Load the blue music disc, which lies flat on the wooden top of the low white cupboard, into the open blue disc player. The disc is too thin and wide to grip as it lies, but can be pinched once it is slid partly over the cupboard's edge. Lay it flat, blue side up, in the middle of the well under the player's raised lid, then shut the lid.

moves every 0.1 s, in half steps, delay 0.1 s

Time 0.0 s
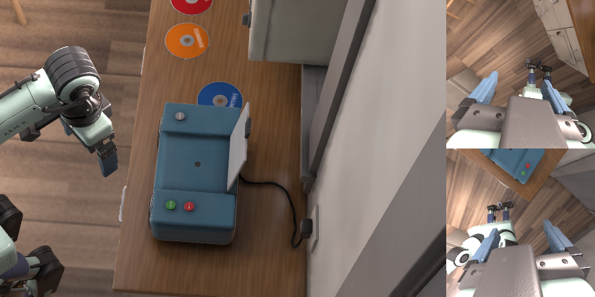C563 R460789396500600500566500425094e399762366 L384816518500600500566500425094e326767472

hold
R503508508498496498500
R509518521496490498500
R519538545491480493500
R528558568485472490500
R534572585483464488500
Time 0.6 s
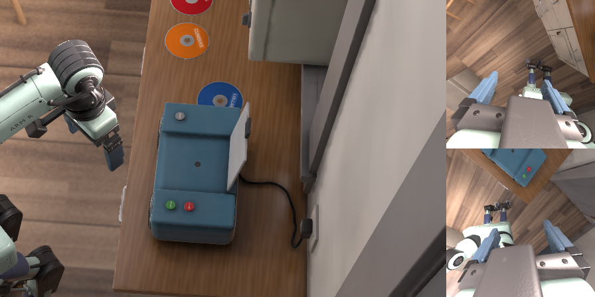C563 R462793401503600496572495430094e401762366 L384816518500600500566500425094e326767472

R539576591482460486500
R541578594482458486500
R539578593482458486500
R539578593482460486500
R541578594482460486500
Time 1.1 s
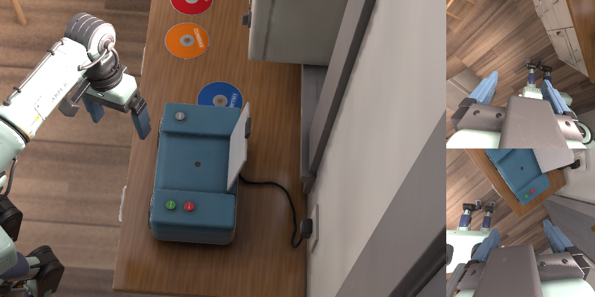C563 R471811422517597484588478459094e418766369 L384816518500600500566500425094e326767472

R541578596482460486500
R540578598484458486500
R540576598484458486500
R541576596482458486500
R541578596482460484500
